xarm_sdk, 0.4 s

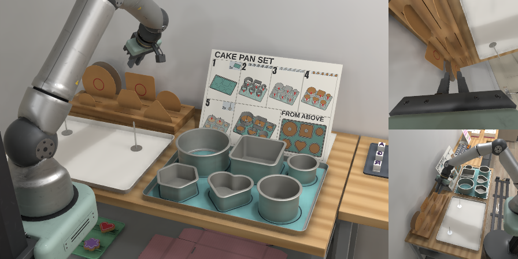R 678 75 1069, 29 55 -78, -90 44 -2, 17. Base. Camera -776 -733 1736, 81 33 -49, 36 -93 -3
arm.set_servo_cartesian([677.7, 74.5, 1068.7, -178.6, 38.4, -115.5])
arm.set_gripper_position(134)
base.move(0.0, 0.0, 0.0)

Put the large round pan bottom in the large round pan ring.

arm.set_servo_cartesian([741.2, 144.3, 1053.8, -175.2, 42.3, -102.8])
base.move(0.0, 0.1, 0.0)
